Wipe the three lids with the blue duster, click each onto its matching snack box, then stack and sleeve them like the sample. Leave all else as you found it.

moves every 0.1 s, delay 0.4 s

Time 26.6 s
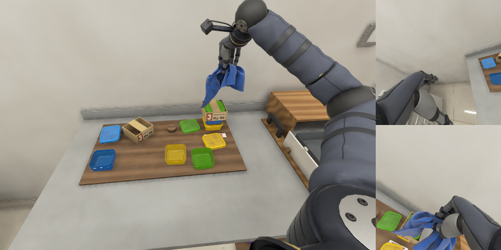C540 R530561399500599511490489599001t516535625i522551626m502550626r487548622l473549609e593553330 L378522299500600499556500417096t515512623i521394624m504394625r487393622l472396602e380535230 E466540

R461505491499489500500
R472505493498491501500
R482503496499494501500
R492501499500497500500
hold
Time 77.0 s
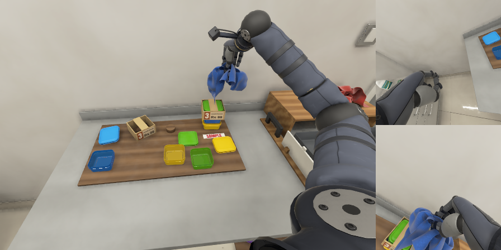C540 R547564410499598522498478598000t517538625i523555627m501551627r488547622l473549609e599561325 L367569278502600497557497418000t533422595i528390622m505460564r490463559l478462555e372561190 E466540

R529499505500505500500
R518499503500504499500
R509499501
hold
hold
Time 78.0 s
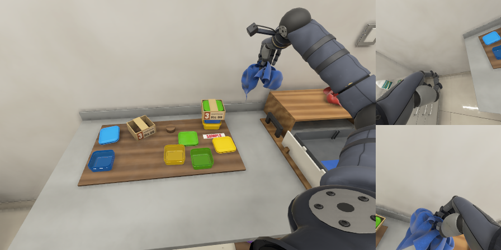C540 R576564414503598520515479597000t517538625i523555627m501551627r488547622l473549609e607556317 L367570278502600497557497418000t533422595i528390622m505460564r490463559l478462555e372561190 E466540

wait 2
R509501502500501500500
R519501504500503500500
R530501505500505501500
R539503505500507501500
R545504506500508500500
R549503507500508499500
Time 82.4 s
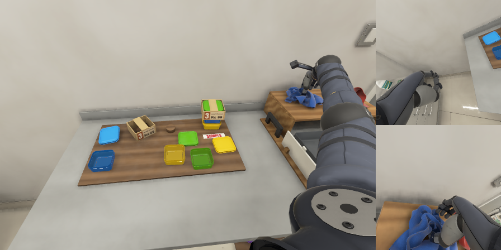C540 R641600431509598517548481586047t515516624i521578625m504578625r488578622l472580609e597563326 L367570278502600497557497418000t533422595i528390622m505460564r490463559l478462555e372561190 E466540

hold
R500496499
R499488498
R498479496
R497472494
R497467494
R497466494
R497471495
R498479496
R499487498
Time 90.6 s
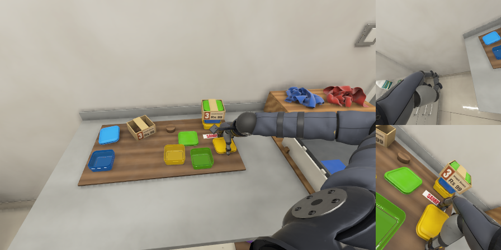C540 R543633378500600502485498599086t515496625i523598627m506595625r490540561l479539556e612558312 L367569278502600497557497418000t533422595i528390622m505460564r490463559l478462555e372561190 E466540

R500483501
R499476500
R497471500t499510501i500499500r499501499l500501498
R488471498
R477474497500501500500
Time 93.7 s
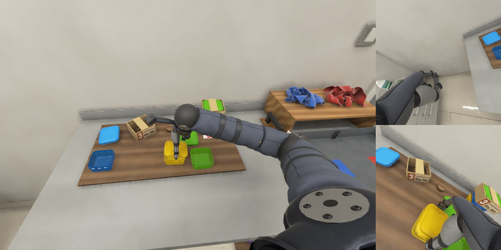C540 R493623363489599487494513599084t515497625i523598627m506596625r490543556l478541551e577590329 L367569278502600497557497418000t533422595i528390622m505460564r490463559l478462555e372561190 E466540

R497502496503500497500
R498503497506500495500
R498503497506500494500
R498504498506500494500
R499503499506500495500
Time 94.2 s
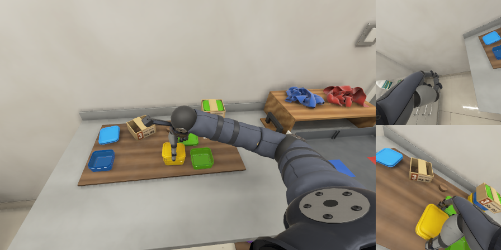C540 R490623360492599490494510599084t514497625i523597627m506596625r490543556l478541551e575591329 L367569278502600497557497418000t533422595i528390622m505460564r490463559l478462555e372561190 E466540

R499502499505500496500
R500503499504500497500t501509501i500499500
R500504499503500498500
R500504499
R500504500
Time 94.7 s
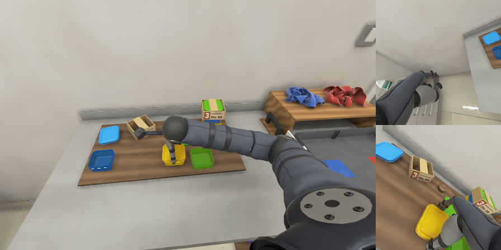C540 R490625360501600501495499600084t514497625i523597627m506596625r490543556l478541551e571593330 L367569278502600497557497418000t533422595i528390622m505460564r490463559l478462555e372561190 E466540

R500504500
R500504500
hold
hold
hold
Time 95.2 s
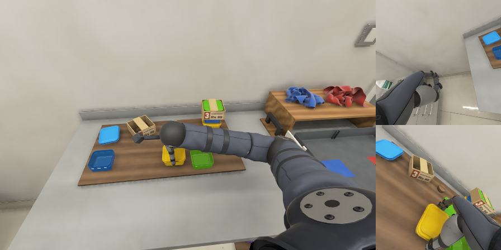C540 R490626360503600503495497600085t514497624i523597627m506595625r490543556l478541551e570593330 L367569278502600497557497418000t533422595i528390622m505460564r490463559l478462555e372561190 E466540

hold
R500500500500500500500
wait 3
R500500500
hold
hold
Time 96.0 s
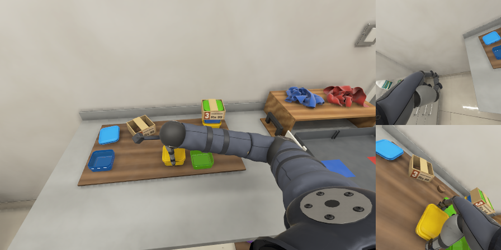C540 R490626360503600503495497600085t515497624i523597627m506595625r490543556l478541551e570593330 L367569278502600497557497418000t533422595i528390622m505460564r490463559l478462555e372561190 E466540

hold
Rt501510501i500498500m500491500
Rt500505501i500499500m500496500
Rt499500500i500501500m500501500
Rt500498500i500502500m500502500
Rt500497500i500503499m500503500
Rt500496500i500503499m500504500
Rt500494499i500504499m500509500r500498502l500499501
Ri500504499r500499504l500499503
Ri500503499r500497504l501498506
Ri500502499r500499506l500500504
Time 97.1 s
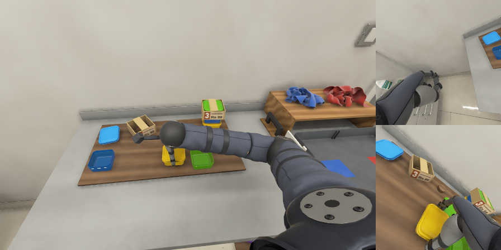C540 R490626360503600503495497600090t515493624i523599626m506598625r490543556l478541551e570593330 L367569278502600497557497418000t533422595i528390622m505460564r490463559l478462555e372561190 E466540

Rr500499503l500500502
Rr500500502l500500502
Rr500500502
hold
Rr500500502l501500502
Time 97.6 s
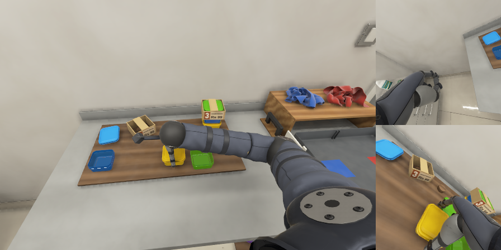C540 R490626360503600503495497600096t515488623i523602626m506606625r490540562l478540556e570593330 L367569278502600497557497418000t533422595i528390622m505460564r490463559l478462555e372561190 E466540

Rr500500502
hold
R500496500
R500490500499500499500
R501483500
R502477502
R507478512500500501500
R514487526
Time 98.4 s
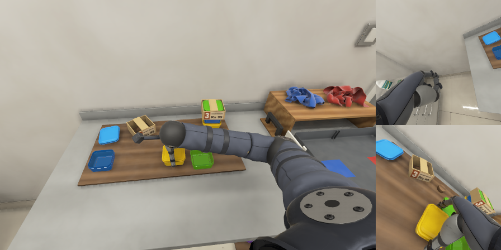C540 R490624360503600502495498600096t515488623i523601626m506606625r490540566l479540559e569593330 L367569278502600497557497418000t533422595i528390622m505460564r490463559l478462555e372561190 E466540

R519496536
R521502540499500501500
R520505538
R518505533500500501500
R514503525e510492499
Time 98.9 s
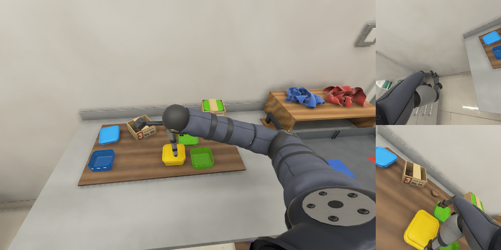C540 R496616370503600502495498600096t515488623i523601626m506606625r490540566l479540559e573587332 L367569278502600497557497418000t533422595i528390622m505460564r490463559l478462555e372561190 E466540

R510502517
R505501510
hold
hold
hold
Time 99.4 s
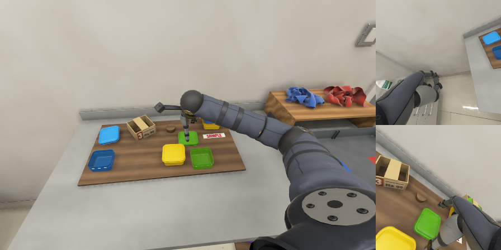C540 R504618385501600501494500600096t515488623i523601626m506606625r490540566l479540559e579584331 L367569278502600497557497418000t533422595i528390622m505460564r490463559l478462555e372561190 E466540

hold
R501509499500499501500
R500519499
R500526500501499501500
R500529500
R500524500
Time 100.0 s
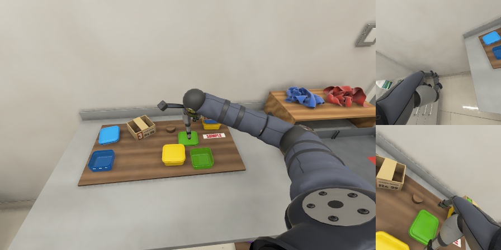C540 R505620387501600501494499600096t515488623i523601626m506606625r490540566l479540559e580584330 L367569278502600497557497418000t533422595i528390622m505460564r490463559l478462555e372561190 E466540

R500516500
R500508500
hold
hold
hold
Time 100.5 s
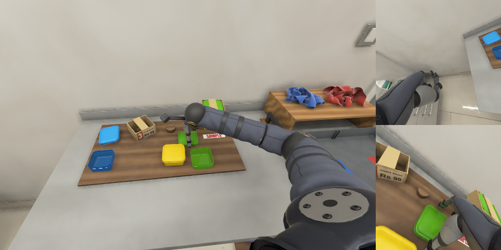C540 R505632387500600502493498600096t515488623i523601626m506606625r490540566l479540559e581589328 L367569278502600497557497418000t533422595i528390622m505460564r490463559l478462555e372561190 E466540

Rt500504501i501498499m500494500
hold
Rt500505501i500497500m500494500
Rt500507500i500495500m500494500
Rt500506500i500494500m500494500
Rt500505500m500494500
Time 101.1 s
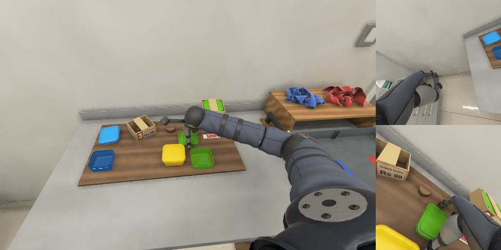C540 R505633387500600502493498600094t515491624i524599625m506602625r490540566l479540559e581589328 L367569278502600497557497418000t533422595i528390622m505460564r490463559l478462555e372561190 E466540

R500501500t500500501i500501500m500494500
Rt500507501i500498500m500499500
Rt500513502i500495501m500498501r500500498l500500498
R500502500t500517501i499493501m500496500r500500497
R500502500m500494500r500500497l501500497
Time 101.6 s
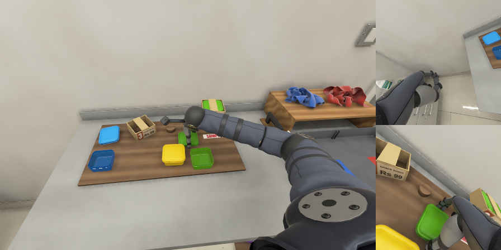C540 R505633387500600502493498600086t515494624i524595625m506595625r490540566l479540559e581589328 L367569278502600497557497418000t533422595i528390622m505460564r490463559l478462555e372561190 E466540

Rr500500497
R500501500t501514501r500500497l501500498
Rr500500497l500500498
hold
Ri500493501r500501497l500500498
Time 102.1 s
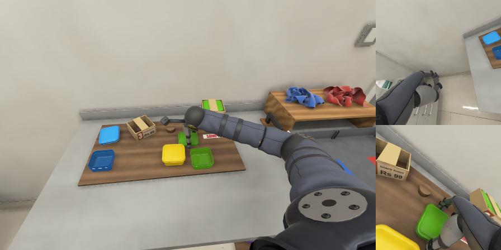C540 R504633387500600502493498600084t514497624i524595625m506595625r490540563l479540557e580589328 L367569278502600497557497418000t533422595i528390622m505460564r490463559l478462555e372561190 E466540

hold
Rr500501498l500501498
hold
Rr499501498l500501498
hold
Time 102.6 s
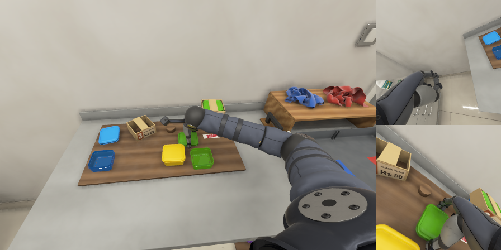C540 R504633387500600502493498600083t515497624i524595625m506595625r490541558l479540553e580589328 L367569278502600497557497418000t533422595i528390622m505460564r490463559l478462555e372561190 E466540

hold
R500492500r500502499l500501500
R500482500
R500474501
R500469500
R501465499
R502462498
R505457496
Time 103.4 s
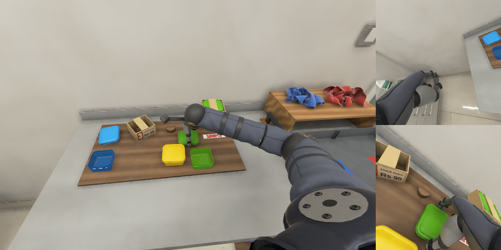C540 R504627387500600502493498600083t515497624i524595625m506595625r490543556l478542551e581587329 L367569278502600497557497418000t533422595i528390622m505460564r490463559l478462555e372561190 E466540

R507453494
R508449493e503481506
R509448492499499500500e500479507
R510449492e500481506
R512453490500499499500e502483504
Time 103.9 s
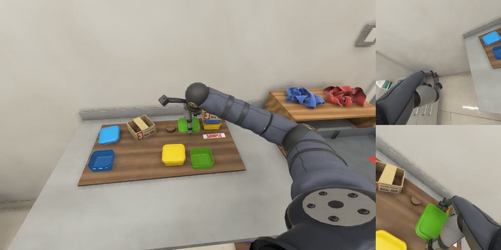C540 R507604385500600502493498600083t515497624i524595625m506595625r490543556l478542551e581580331 L367569278502600497557497418000t533422595i528390622m505460564r490463559l478462555e372561190 E466540

R522467482500499499500e516485496
R531487474499498500500
R529515478
R520538485
R513550489
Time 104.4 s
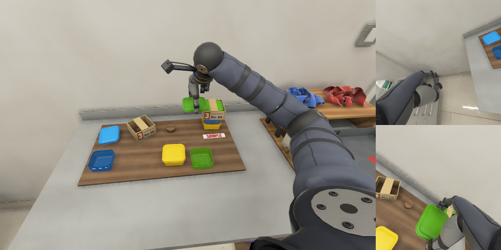C540 R512580380500600502491498600083t515497624i524595625m506595625r490543556l478542551e584570333 L367570278502600497557497418000t533422595i528390622m505460564r490463559l478462555e372561190 E466540

R510552491
R509547492500499500500
R508539493
R505528496
R503519498
